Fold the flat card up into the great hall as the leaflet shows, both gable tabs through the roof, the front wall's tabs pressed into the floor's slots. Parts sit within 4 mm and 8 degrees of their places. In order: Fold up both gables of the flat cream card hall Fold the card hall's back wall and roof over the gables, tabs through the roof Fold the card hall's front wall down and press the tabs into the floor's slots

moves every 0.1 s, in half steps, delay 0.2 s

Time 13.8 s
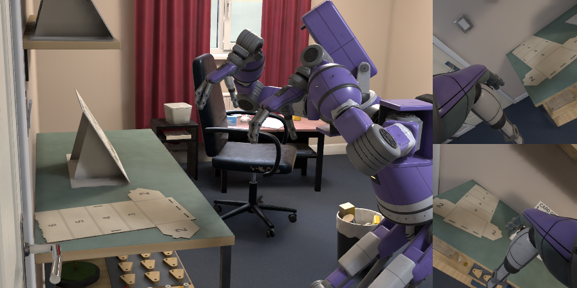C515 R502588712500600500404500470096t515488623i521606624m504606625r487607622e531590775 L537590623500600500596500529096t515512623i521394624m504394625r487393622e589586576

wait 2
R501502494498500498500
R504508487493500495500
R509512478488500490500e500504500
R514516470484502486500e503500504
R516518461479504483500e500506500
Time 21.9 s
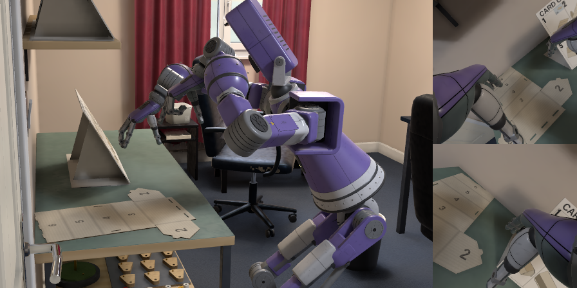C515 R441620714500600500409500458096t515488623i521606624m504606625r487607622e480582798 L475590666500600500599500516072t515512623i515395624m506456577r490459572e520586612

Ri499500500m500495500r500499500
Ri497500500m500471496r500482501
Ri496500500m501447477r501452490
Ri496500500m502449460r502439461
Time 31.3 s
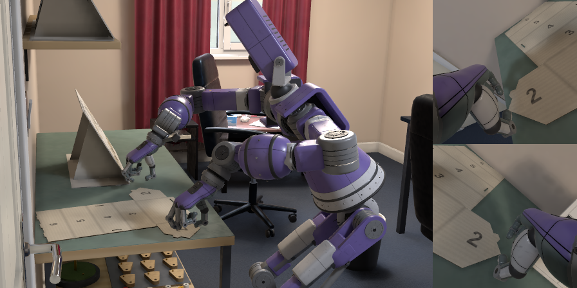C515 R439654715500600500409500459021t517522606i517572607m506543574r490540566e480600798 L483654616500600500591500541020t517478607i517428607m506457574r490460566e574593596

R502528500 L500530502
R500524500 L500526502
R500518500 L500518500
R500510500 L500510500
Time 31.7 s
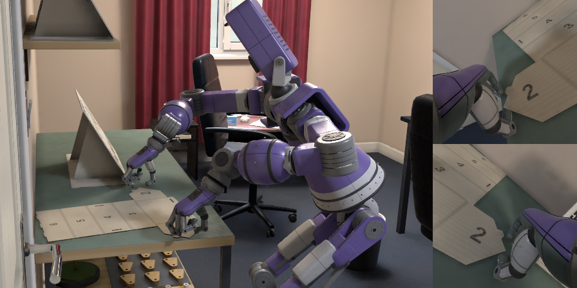C515 R439659715500600500409500459021t517522606i517572607m506543574r490540566e480602798 L483659616500600500591500541020t517478607i517428607m506457574r490460566e573594596

R500506500 L500504500
L500504500
Ri500500501 Li500499501
Rt499500500
Lt499501500
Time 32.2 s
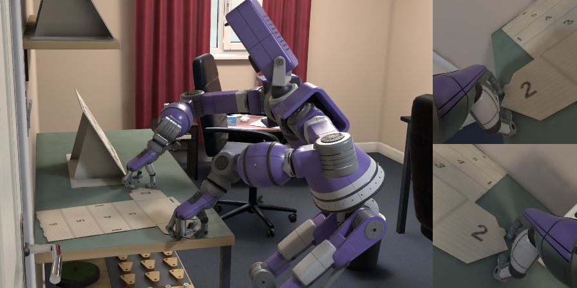C515 R439661715500600500409499459021t516522606i517572607m506543574r490540566e481604798 L483661616500600500591500541021t517478606i517428607m506457574r490460566e573595596

hold
Rt500503500i500497501 L500502500500500500500t500497500i500502501
Rt501505500i500496501 Lt500495500i500504501
Ri500495500 Lt501496500
Ri501495500 L500504502t501497500i501505500
Rt500502500i500496500 Li501505500
Ri500496500 L500502502t500498500
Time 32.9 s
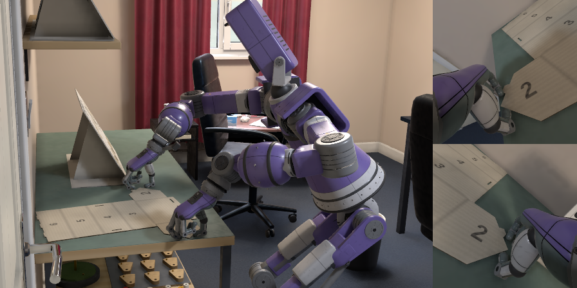C515 R439661715499600500409499459015t517526606i517568607m506543574r490540566e481604798 L483661616500600500591500541015t517475606i517432607m506457574r490460566e573595596

R500502500t500503501i500496501 L500502500t500498500i500504501
Rt500503500i500496501 Lt500497500i500504501
Rt500500499i500499500 Lt500500499i500501500
Rt501503498i501498498m500500497r500500498 Lt501497498i500502498m500500497r500500497
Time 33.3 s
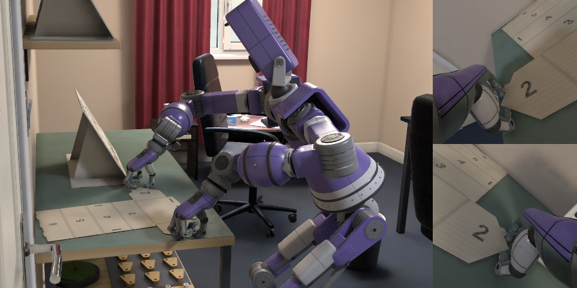C515 R439661715500600500409500459011t517527606i518564607m506543574r490540566e481604798 L483661616500600500591500541011t517473606i518436607m506457574r490460566e573595596

Rr500500497
Rt501504499i500496499m500500497r500500497 Lt501496499i500504499m500500497r500500497
Ri500496499m500500497r500500497 Lm500500497r500500497
Rt501503499i501495499m500500497r500500497 L498500502t501497499i501505499m500500497r500500497
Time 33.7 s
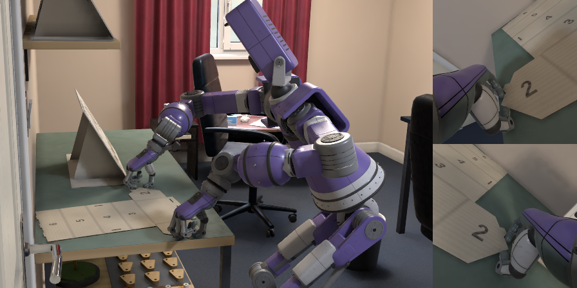C515 R439661715500600500409500459009t517529606i518563607m506543572r490540564e481604798 L483661616500600500591500541009t517471606i518437607m507457572r490460564e573595596

R502496498t501504498i501494498m500500497r500500497 L498496502t501496498i501506498m500500497r500500497
R501488496m500500497r500500497 L499488504m500500497r500499497
R503480493t502505498i501493498m500500497r500501497 L497478507t501495498i501507498m500500497
R505472491t502505498m500500497 L496472511t502495498m500500497r500499498
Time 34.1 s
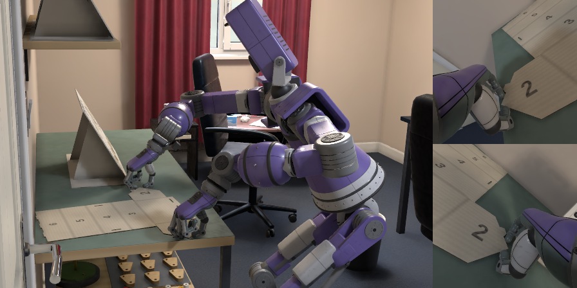C515 R439661715500600500409500459008t517530606i518562607m507543568r490540560e481604798 L483661616500600500591500541008t516470606i518437607m507457568r490460560e573595596

R506468487 L494470513
R508470485i501494497m500501498r500501499 L494470515m500499498r500499498
R508480485
L496494511
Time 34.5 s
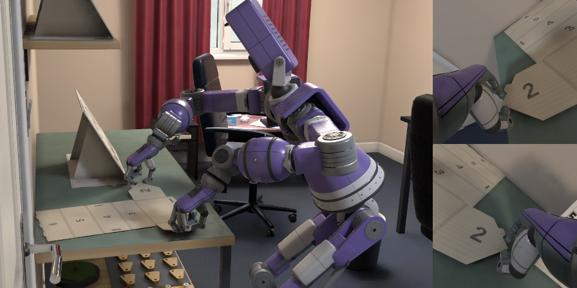C515 R439656715500600500408500460007t516531607i518562608m507544565r490541557e480601798 L483656616500600499591500541007t516470607i518438608m507457564r490459557e573594596

Rm500501499r500501499
hold
hold
R511478480 L493480519
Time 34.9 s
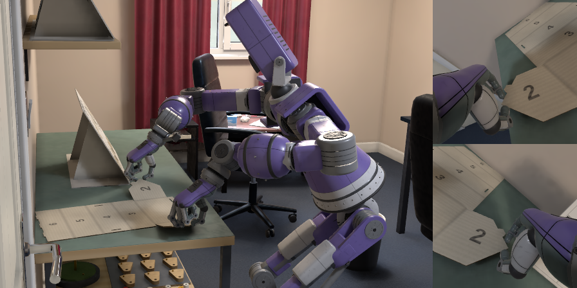C515 R439653714500600500408500460008t516531607i518562608m507545563r490543556e480600798 L483653617500600499591500541008t516469607i518438608m507456563r490458556e573593596

R516456469 L488458530
R520448460e488470472 L484450541
R513452466t501504499i501496499e487468468 L483452535t501496499i501504499m500499500r500499500
R512460470i500497500 L484462531t500497500i500503500
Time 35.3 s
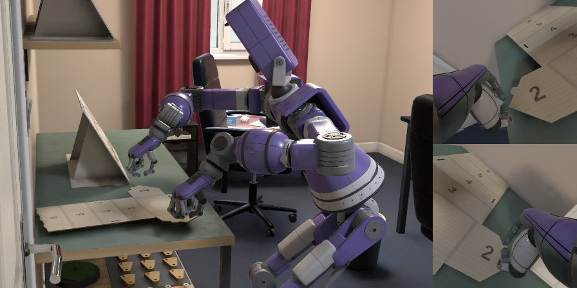C515 R442648710500600500409500459002t518534605i519557606m506545563r490543556e479599796 L481647621500600500591500541002t518466605i519443606m507456563r490458556e572594596

R497512509t500501502i500498502m500498512r500497510 L505512491t499499502i500502502m500501511r500502510
R491526522t500501502i500498502 Lt499498502i500502502
Rt499502502i500497502 Lt499498501i500503501
Rt499504501 Lt500496500
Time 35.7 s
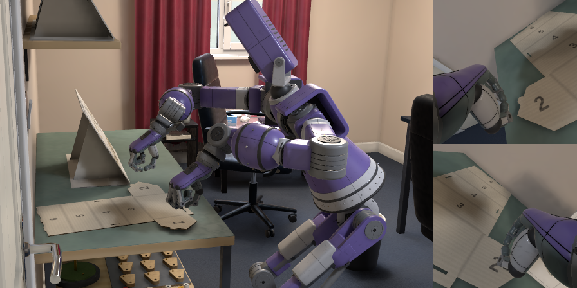C515 R442645708500600500409500459000t518537605i519554607m507543569r490540561e478595792 L480645623500600500591500541000t518463605i519446607m507457569r490459562e568596595

Rt500504500i500498500 Lt500496500
R501494494t500500499 L497494505t500496500
R509474476t501502498i501496497m500500499 L489476518t500499499i500502499
R510466472t501505497i501494496m500500497r500500497 L485468521t501497498i501505498m500500499r500500498
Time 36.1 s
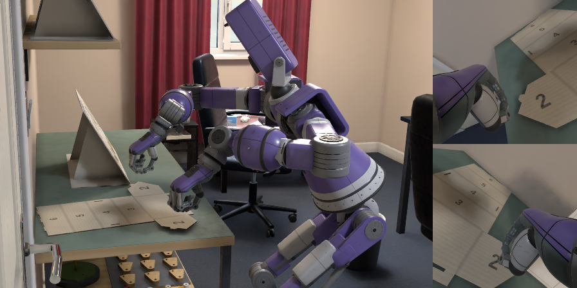C515 R442645708500600500409500459000t517540607i519552609m507543574r490540566e478596794 L480645623500600500591500541000t517460606i519448608m507457574r490459566e569595595

R497494496t501506497i501494496m500500497 L495494497t501495496i501507496m500500497r500500497
R488524524m500500497r500500497 L510524474t501495497m500500497r500500497
R485540535m500500497r500500497 L515538467m500500497r500500497
R488538530m500500497r500500497 L514538472m500500497r500500497
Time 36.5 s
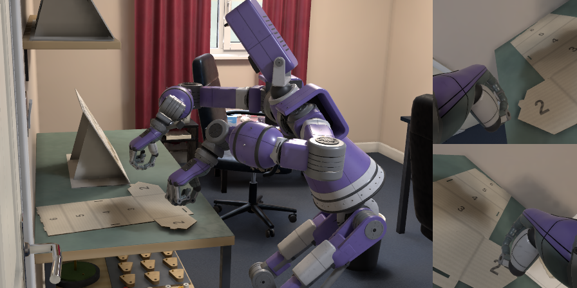C515 R442642706500600500409500459000t518540606i519550607m507543571r490540563e477594791 L479642624500600500591500541000t517460606i519449608m507456572r490459563e566597596

R495522517m500500497r500500497 L508522485m500500497r500500497
R499506504m500500497r500501497 L503506495m500500497r500499497
Rm500500497 Lm500500497r500499497
Rm500500497r500501498 Lm500500497
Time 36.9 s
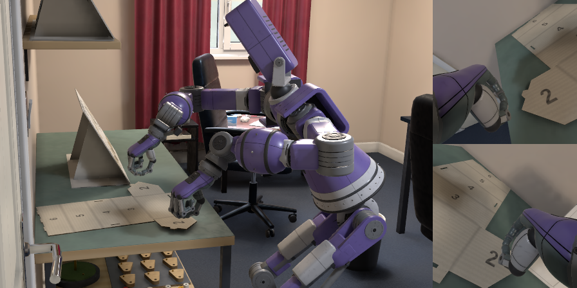C515 R441648711500600500409500459000t518540606i519550607m507543567r490540559e479598796 L481648619500600500591500541000t517460606i519449608m507456568r490459560e572594596

R489500492502500498500i501496498e496494488 Li501505497
R458506464506500489500t500498500i500504500m500500502r500500502e481488442 Lt501501500i500498499m500500502r500501502
R430510438509500480500t499491500i498515501m499500505r500499506e472490399 Lt500509501i498487500m500502504r500501505
R422514429509500476500t499484501i498517500m499500506r500500507e478500382 Lt500514501i498483500m499500507r500501508
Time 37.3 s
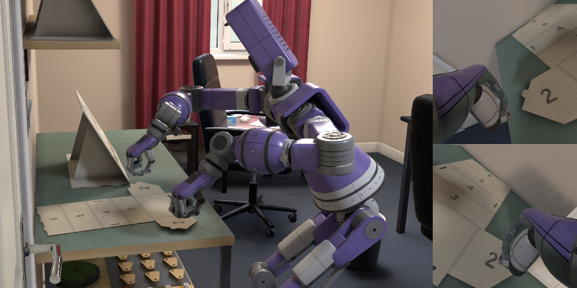C515 R438648710502600501409502459000t518540606i520551607m507543564r490541557e479598795 L481648619500600500591500541000t517460606i519449608m507456565r490458557e572594596

R429514432509502480500t499485501i497516500m500500506r500499506e489500378 Lt499514500i498485500
R455524454506502487500t500490502i499509500m500500505r500500504 Lt499509500m500499505
R480534475t500496500 Lt500504500
R493540491500500500500i500501500
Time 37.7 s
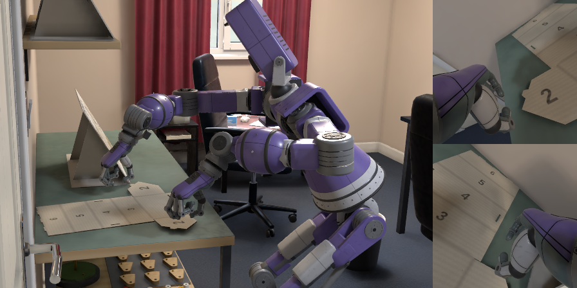C515 R424651696518598508410520460018t517524607i517570608m506543572r490540565e474597771 L481648619500600500591500541015t517474606i517431607m506457572r490460565e572594596

R499536494
R509522480
R517510465
R520500459 L503502495
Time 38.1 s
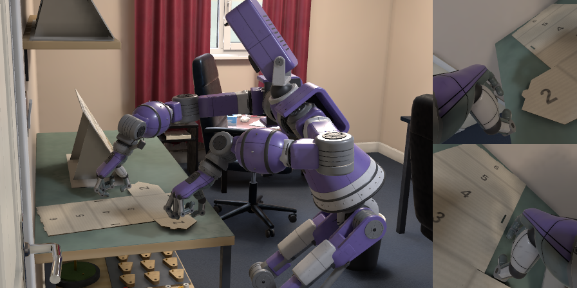C515 R422658694519598508411521461021t517522607i517572608m506543574r490541566e475601763 L481648619500600500591500541018t517476607i517430607m507457574r490460566e572594596

R522500456 L505506491
R522502456 L506506489
R518500459 L508504489
R510486474 L508506489
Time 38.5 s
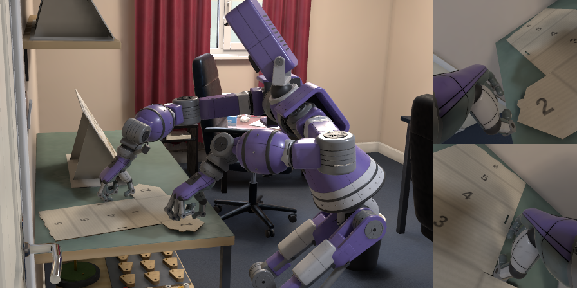C515 R427659685519598508410521461021t517522607i517572607m506543574r490541566e475602757 L482649618500600500591500541018t517476607i517430607m507457574r490460566e573593596

R506470497e496476501 L508506489
R515468532497500509500 L507506491
R536474561493500517500 L507506493
R549480582491500520500 L507504493
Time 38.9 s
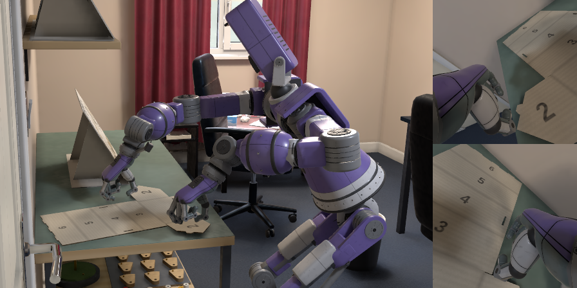C515 R429655681518598508410520461021t517522607i517572608m506543574r490541566e476600753 L484650615500600500591500541018t517476607i517430607m507457574r490460566e575591596

R554482589491500520500 L507506491
R547490594492500515500 L506508489
R534500602495500509500e525500613 L508506487
R517506584e525496585 L507504491
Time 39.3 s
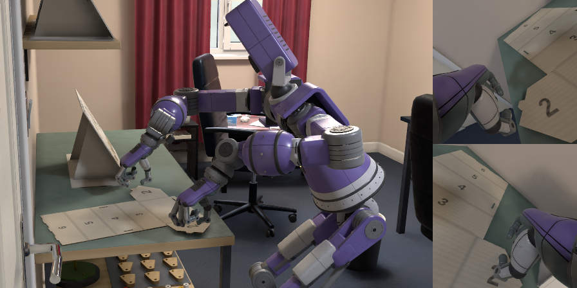C515 R438651695504600502408505460021t517522607i517572608m506543574r490541566e475598778 L485651614500600500591500541018t517476607i517430607m507457574r490460566e577590596

R507504545 L503502495
hold
hold
R500500500500500500500
